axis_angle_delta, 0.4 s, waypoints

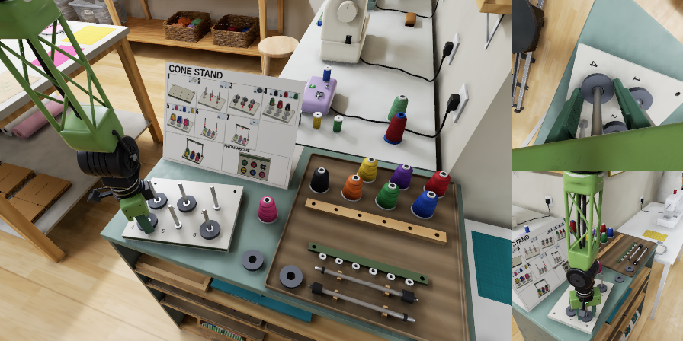R 694 224 27, 0 0 -100, 64 77 0, 50. Camera 435 -260 683, 60 34 -73, 44 -90 -6

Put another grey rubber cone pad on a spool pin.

position: 0.0 -0.1 0.0; gripper: 6.1
